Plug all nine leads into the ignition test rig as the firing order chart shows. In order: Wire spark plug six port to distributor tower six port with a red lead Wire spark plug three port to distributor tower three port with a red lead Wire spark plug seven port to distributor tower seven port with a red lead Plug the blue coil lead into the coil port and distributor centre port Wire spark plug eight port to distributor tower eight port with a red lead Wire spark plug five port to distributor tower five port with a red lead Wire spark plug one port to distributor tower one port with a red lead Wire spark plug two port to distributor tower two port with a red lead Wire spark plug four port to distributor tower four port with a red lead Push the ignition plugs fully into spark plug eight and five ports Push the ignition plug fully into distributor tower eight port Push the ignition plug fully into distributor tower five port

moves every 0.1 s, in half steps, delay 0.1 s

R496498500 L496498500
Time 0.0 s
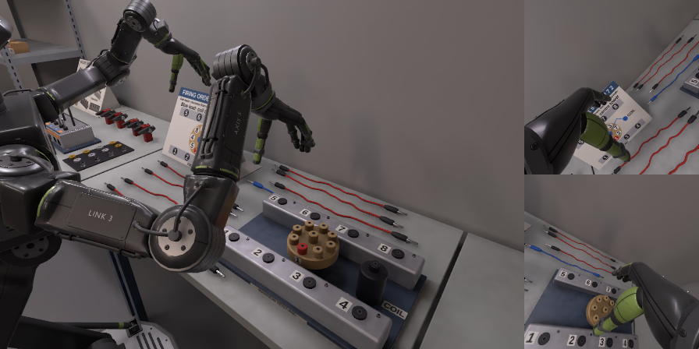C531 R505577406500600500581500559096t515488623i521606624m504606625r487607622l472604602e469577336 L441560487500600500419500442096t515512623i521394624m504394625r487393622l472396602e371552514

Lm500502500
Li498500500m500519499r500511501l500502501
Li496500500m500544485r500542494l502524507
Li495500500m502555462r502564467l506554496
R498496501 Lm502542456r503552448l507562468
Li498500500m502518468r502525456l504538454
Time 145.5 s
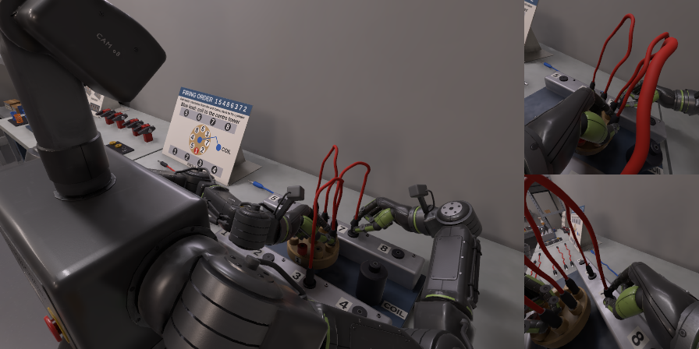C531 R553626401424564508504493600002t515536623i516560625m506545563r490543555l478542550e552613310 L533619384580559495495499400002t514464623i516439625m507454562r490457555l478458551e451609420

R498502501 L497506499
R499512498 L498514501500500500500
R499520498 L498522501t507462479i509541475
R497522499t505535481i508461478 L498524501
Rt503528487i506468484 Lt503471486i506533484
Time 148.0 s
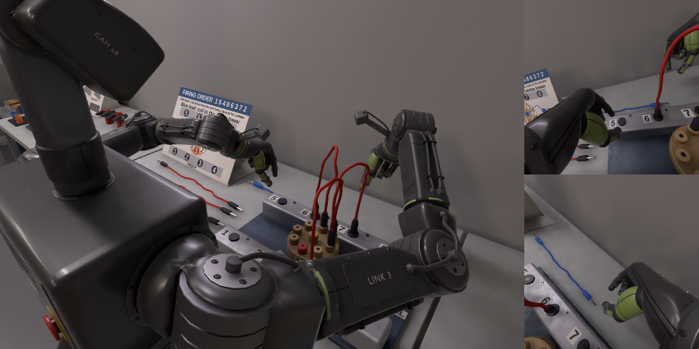C531 R562610426469595497536514592013t515528624i515567626m507543574r490540566l479539559e556589333 L500605429533595500459514410012t515473624i515434625m506457573r490460566l479461559e414581447

R482494540484516472500 L465500597517518530500m500499501
R478496537486516471500 L469500600515518530500
R476496537486516471500 L473500598515516530500
R476494532484514472500 L477498594516516528500
R479494526487512478500 L482498576513514522500
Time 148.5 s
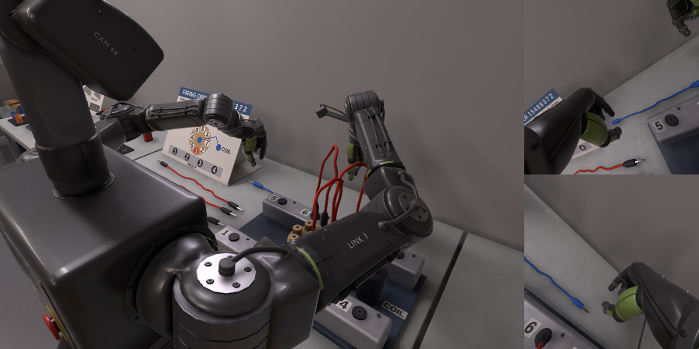C531 R557609437494599485553516583013t515528624i515567626m507543574r490540566l478539560e548581348 L491606457505599511441512420013t515473624i515434625m506457574r490460566l479461559e400575449

R484496517491510482500 L486498554511510517500
R492496506 L493498526507504510500
hold
R500498496500500500500
hold
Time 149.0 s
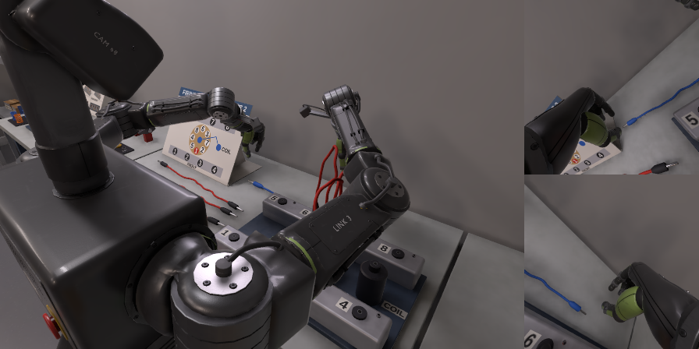C531 R555608440503598480560515579013t515528624i515567626m507543574r490540566l478539560e542576356 L488606468495598517435510424013t515473624i515434625m506457574r490460566l479461559e398574449

R499498498
hold
hold
L502498495
hold
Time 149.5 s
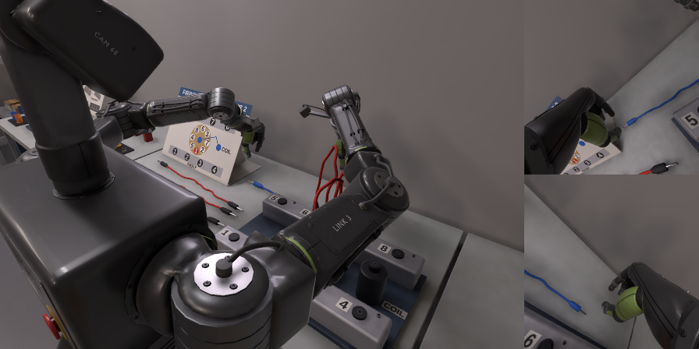C531 R555608440503598479559515579013t515528624i515567626m507543574r490540566l478539560e542576356 L488606467495598517436510424013t515473624i515434625m506457574r490460566l479461559e398574449

hold
hold
hold
B500507495
B499518485
B499530474
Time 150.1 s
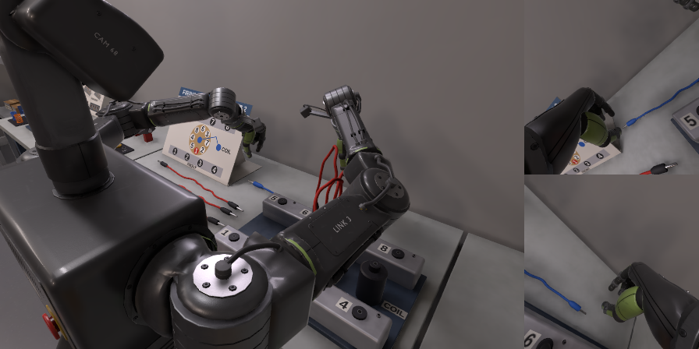C531 R555608440502598480560515578013t515528624i515567626m507543574r490540566l478539560e541576356 L489606467495598518435510425013t515473624i515434625m506457574r490460566l479461559e398574450

B499540466
B499548461
L495500503 B499552457
B500552457
B500549459
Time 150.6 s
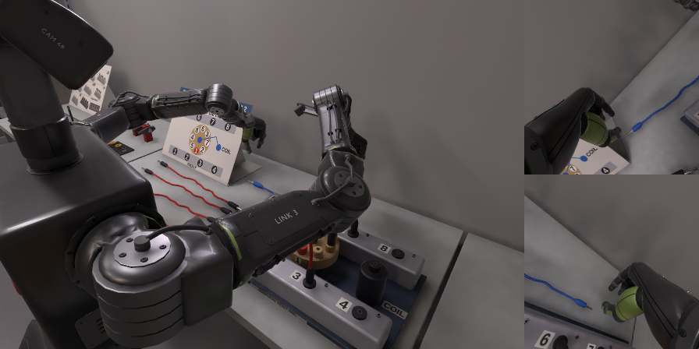C531 R550608439500598479572515568013t515528624i515567626m507543574r490540566l478539560e523576358 L489606477499598518424510436013t515473624i515434625m506457574r490460566l479461559e398574473

B499543464
B499534471
B500523480
B500511491
hold
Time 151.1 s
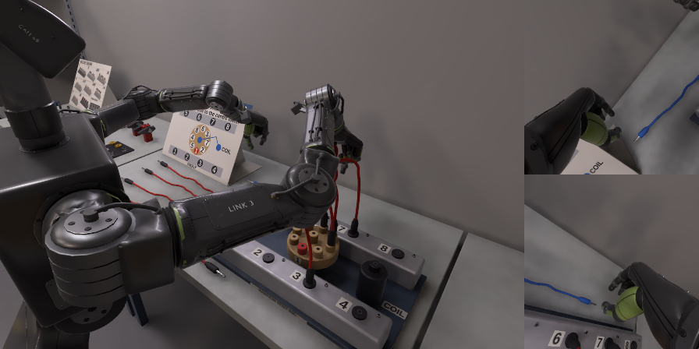C531 R548608438498598479578515561013t515528624i515567626m507543574r490540566l478539560e514577359 L490607482500598518418510444013t515473624i515434625m506457574r490460566l479461559e400574487

hold
hold
hold
hold
hold
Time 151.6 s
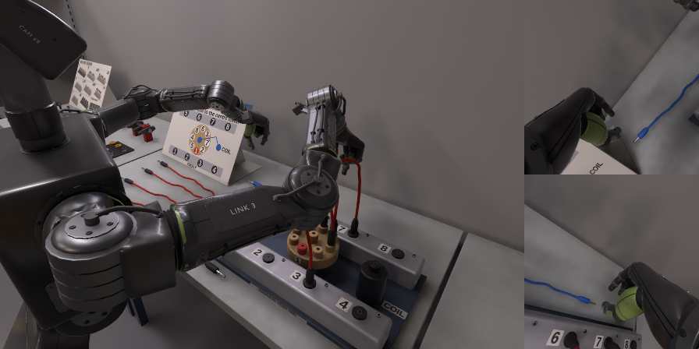C531 R548608438498598479578515561013t515528624i515567626m507543574r490540566l478539560e514576360 L491606481500598518418510444013t515473624i515434625m506457574r490460566l479461559e399574487

hold
hold
R501510493496500497500 L499510498504500504500
R500524491491498491500 L499524503509500509500
R498546492486498485500 L497544508512498516500
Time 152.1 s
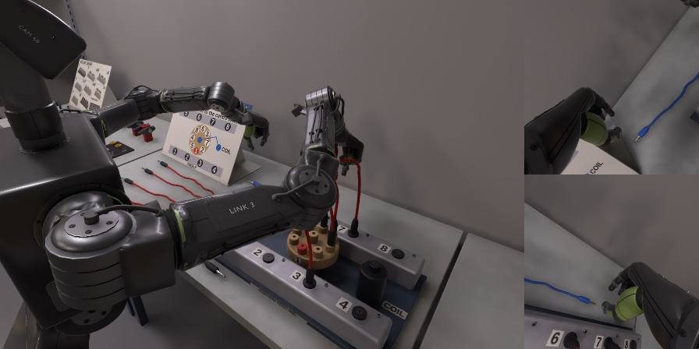C531 R548610437499597477578515561013t515528624i515567626m507543574r490540566l478539560e514577360 L490608482498598520418509444013t515473624i515434625m506457574r490460566l479461559e400574487

R499562489483498479500 L496562511518498522500
R496572488481498476500 L500576509520498528500
R496574487480496474500 L503580505521498530500
R496570488481496476500 L504574504520498526500e550520480
R498562492485496478500 L504566503515496522500e546518480
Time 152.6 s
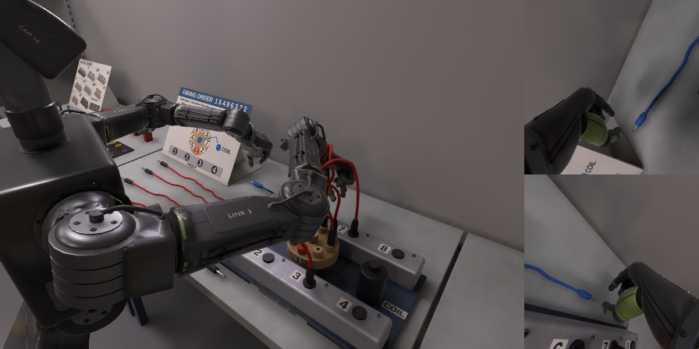C531 R549630434522589460579508561013t515528624i515567626m507543574r490540566l478539560e511587362 L490629486473589537418498443013t515473624i515434625m506457574r490460566l479461559e411580483

R497546495491496487500 L503548501510496515500
R498530496495496494500 L501530497504498509500
R499512498498498496500 L500510496502498504500
hold
R498498496 L499498498
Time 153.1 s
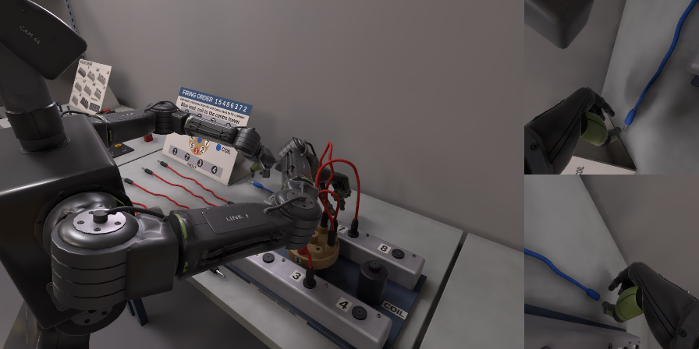C531 R549637434530585456578505562013t515528624i515567626m507543574r490540566l478539560e509590363 L490637486464585540420494441013t515473624i515434625m506457574r490460566l479461559e416583480

hold
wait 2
R502498495
R504498494
hold
R500498496
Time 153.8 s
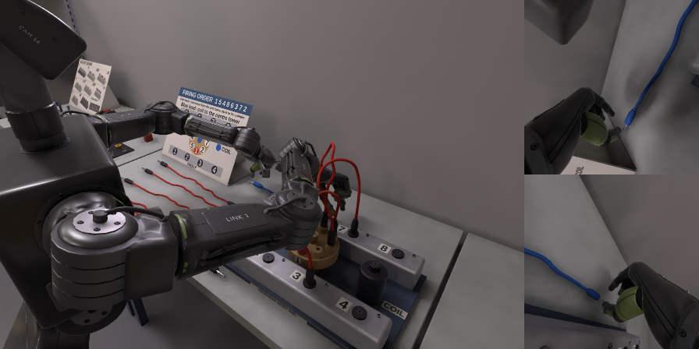C531 R549638434530585456578505563013t515528624i515567626m507543574r490540566l478539560e509590362 L490637486465585540420494441013t515473624i515434625m506457574r490460566l479461559e416583480

hold
hold
hold
hold
hold
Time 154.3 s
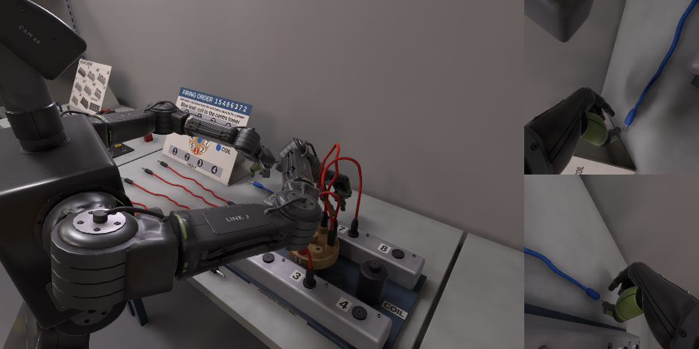C531 R549638433530585456578505562013t515528624i515567626m507543574r490540566l478539560e509591362 L490637486465585540420494441013t515473624i515434625m506457574r490460566l479461559e416583480

R498500496 L500500496t500497500i500502500
R498506496 L500506496t501489498i502510498m500500498r500500499l500500499
R498512496 L501514497502500499500t500495499i500504499m500500499r500499500l500500501
R498520496500498500500 L501522497t501488497i502512497m500500498r500499498l500500498
R500526496 L501528497t499505501i499496501m500500501r500500501l500500501
R502530495 L500532496
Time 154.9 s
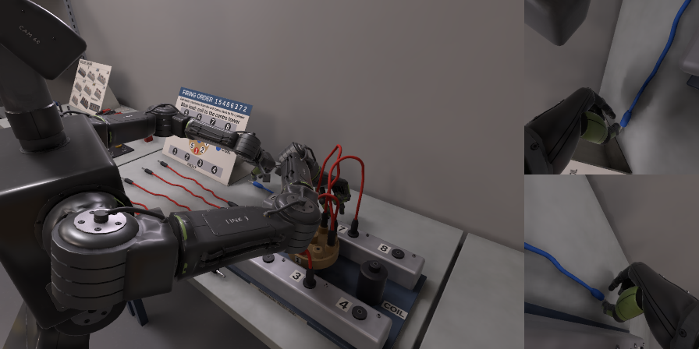C531 R549642433530585456577505563013t515528624i515567626m507543574r490540566l478539560e509593362 L490642486465585540420495441000t516463623i517443623m506457573r490459565l479461558e417586479

R501528497e493506508 L500530496m500500502
R499526498t500503501i500493500 L498524496t500497501i500502501
R499516498 L499514498i500503500
R496508497t500504500i501493499 L499508498t500494500i500504500
Rt500501499i501492499 Lt501490497i501508498m500500499r500500499l500500499
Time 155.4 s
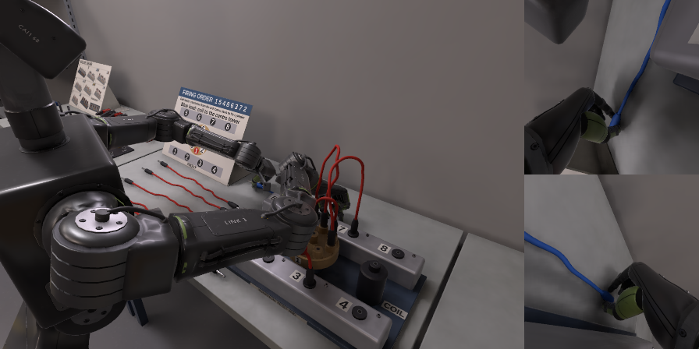C531 R549648433530585457577505563008t515530625i515562626m507543574r490540566l478539560e508595363 L490648486465585541420496441005t514468625i515438626m506457574r490460566l479461560e417588478

Ri501492499 Lt503474489i504524490m500500497r500500497l500500498
R499504498t500502499i500498499 L499504498t506460478i508538478l501500497
Rt502519494i503483493m500500498r500500498l501501499 L497500499t507458476i509541474m500500497r500500497
R495492498t504535485i506469483m500500497r500500497l501500497 L498490496i509542474m500500497r500500497l501499497
R493476499t506543477i509460474 L500476496m500500497r500500497
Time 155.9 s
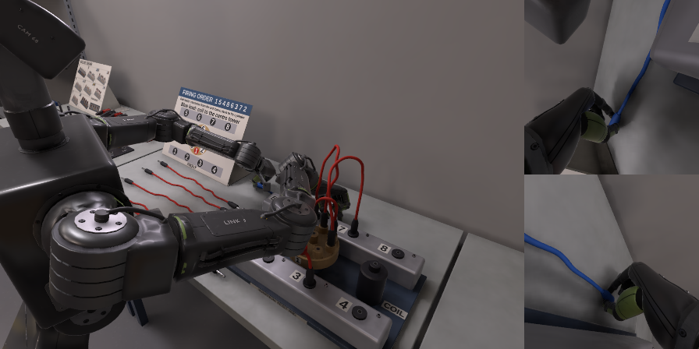C531 R549648433530585457577505563004t515532623i516559625m507544573r490540565l479539559e507595363 L490648486465585541420495441001t514464624i516439625m506456571r490460563l479461557e417589478

R496456500t505538480i508462477m500500497r500500497l501500497 L503454492t507462479i508539477m500500497r500500497l500500498
R495448498t504531486i506469483m500500497r500500497l501501497 L502444490t506469485i506533483m500500497r500500497l500500498e506472504
R495454498t503523492i504475489m500500497 L503454492t505476490i504526488m500500497l500500498
R496466500t503518494i503480492m500500497r500500497l500500498 L502468495t505481493i503521492m500500497r500499497l500499498
Rm500500497l500500498 L501484497m500500497l500499498
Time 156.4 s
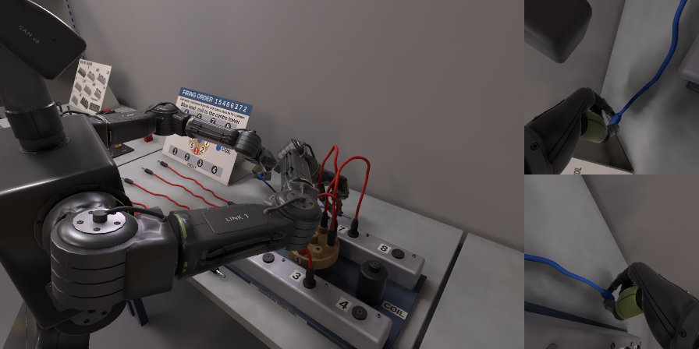C531 R548638434530585457577505563003t514533624i517559625m507544569r490540561l479540555e509591362 L491638485465585540420495441002t513464624i517439625m506456566r490460559l479460553e417584479

R499494498m500500497r500501497l500500498 Lm500500497
hold
Rm500500497r500501498l500501498 Lt505479492m500499498r499499499l500499499
L500496496
hold
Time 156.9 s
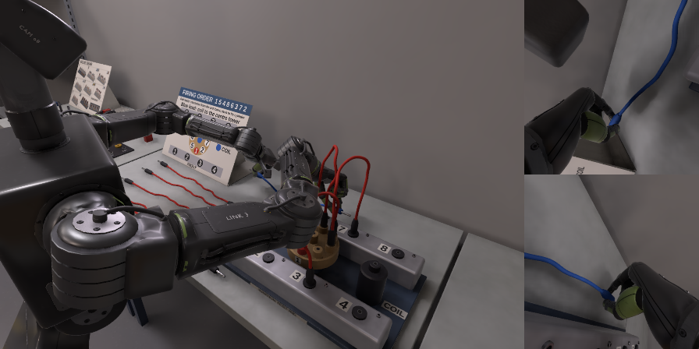C531 R548637434530585456577505563004t515533624i516559625m507544564r490541557l479541552e509590363 L491636485465585540420495441003t514466624i515440625m507455562r490458556l478458551e417583480

Rm500501499r499501499l500501499 Lr500498499
L502496495
hold
Rt503520493r500502499
hold
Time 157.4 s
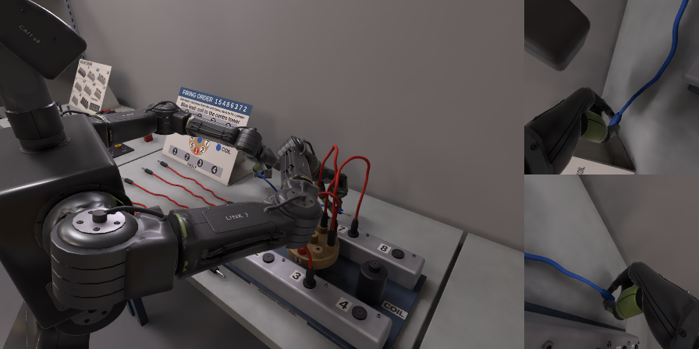C531 R548637434530585456577505563004t515533624i516559625m507545563r490543556l478542551e509590363 L491636485465585540420495441003t515466624i515440625m507455562r490457556l478458551e418583479

hold
R497482495503500501500 L500482496498498496500
R498464492504500504500 L501464493496498496500
R503438487511502508500 L501436488491498491500
R501416484517502512500 L503412483488498484500
R500398482520502514500e527456469 L502396481483496479500e484460512
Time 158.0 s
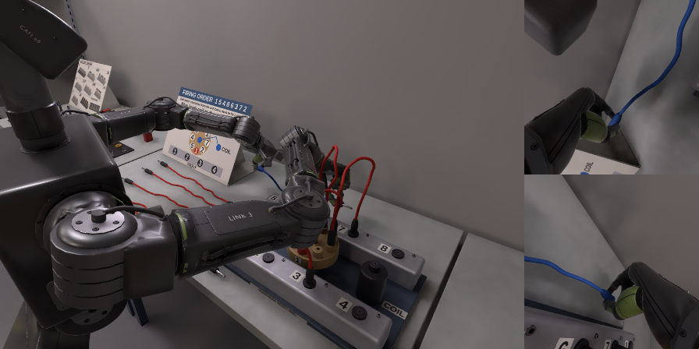C531 R548624433525589463578504563004t515533624i516559625m507545563r490543556l478542551e513586358 L492624483471589534420498439003t515466624i516440625m507455562r490457556l478458551e415578481

R501388484522502518500 L502390481480494478500e483458511
R503386483525502519500 L505386482480494477500
R503390483525502519500 L506388481480494477500t505474489i505524489
R503390483525502519500t504520493 L508390480480494478500t505475490i504523490
R500388482524502517500t504522492i504478491 L509390478480494478500t506474489i505524489e501458497
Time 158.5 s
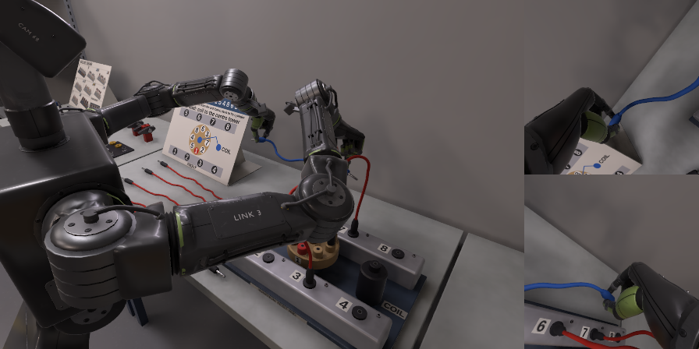C531 R548598430510598482578503563004t515533624i516559625m507545563r490543556l478542551e518576351 L494597478489598517423502436003t514465624i516440625m507455562r490457556l478458551e412570483

R499390476522504518500t504521492i504479491e506458481 L509394469480494477500t505479492i503520492
R500396469522504518500t503520493i503480492 L509396460480494477500t506479492i498520491
R503398461524502517500t503522492i502478490 L513400449482496478500i502520492
R505416451524502517500 L514414437482496478500t506478492
R508426436524502517500t503519493i503480491 L516424425480494478500
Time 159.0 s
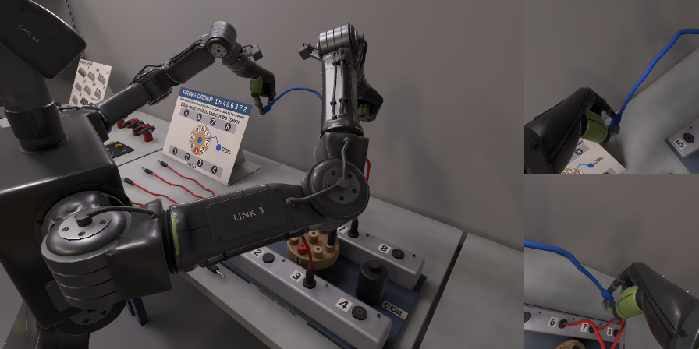C531 R548567421492599507579502561003t515533624i523558626m507545563r490543556l478542551e522565343 L498567465512599497428507431003t515466624i516440625m507455562r490457556l478458551e415558481

R513442422522502518500i497480491 L522444413480494478500
R516464414521502516500t507519494 L525464405482496478500
R517482412521502516500t507520493i503481492 L526482403482496478500
R515500412521502516500 L527498402480494478500
R514514415521502516500t502524491i504477490 L529510401481494480500
